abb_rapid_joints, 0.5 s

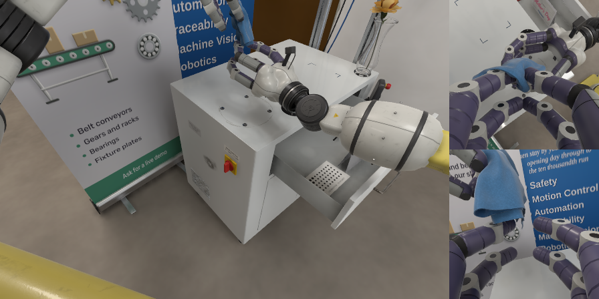R joints 81 18 -93 84 -49 -23 -130, 939 194 1055, 64 76 14, 77 -62 -17, 29, tips 29 -26 234, 29 28 234, -29 28 234, -29 -25 235. L joints 99 28 -62 61 -83 98 -122, 896 232 1180, 16 -44 -88, -94 -34 0, 0, tips 30 10 236, 29 -16 236, -29 -12 235, -29 8 235. Torso joints 535. Camera 149 23 1402, 67 20 -71, 29 -96 0
T_ROB_R: MoveAbsJ [80.8,18.0,-93.1,84.4,-48.5,-22.6,-130.1], vmax, fine, tool0;
T_ROB_R: g_MoveTo 28.8;
T_ROB_R: Set_thumb [29.4,-26.1,234.4];
T_ROB_R: Set_index [29.5,28.3,234.3];
T_ROB_R: Set_middle [-29.5,28.3,234.2];
T_ROB_R: Set_ring [-29.5,-25.4,234.7];
T_ROB_L: MoveAbsJ [98.7,27.9,-62.4,60.7,-82.6,98.1,-122.1], vmax, fine, tool0;
T_ROB_L: g_MoveTo 0.2;
T_ROB_L: Set_thumb [29.7,10.0,235.6];
T_ROB_L: Set_index [29.5,-15.8,235.8];
T_ROB_L: Set_middle [-29.5,-11.7,235.1];
T_ROB_L: Set_ring [-29.5,7.8,235.4];
Set_torso [535.4];

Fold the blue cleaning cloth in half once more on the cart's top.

T_ROB_R: g_MoveTo 12.0;
T_ROB_R: Set_thumb [29.4,-16.0,234.4];
T_ROB_R: Set_index [29.5,20.6,234.3];
T_ROB_R: Set_middle [-29.5,20.6,234.2];
T_ROB_R: Set_ring [-29.5,-15.8,234.4];
T_ROB_L: g_MoveTo 0.0;
T_ROB_L: Set_thumb [29.4,-7.2,227.5];
T_ROB_L: Set_index [29.5,9.3,224.8];
T_ROB_L: Set_middle [-29.5,10.6,224.6];
T_ROB_L: Set_ring [-29.5,-15.1,224.0];
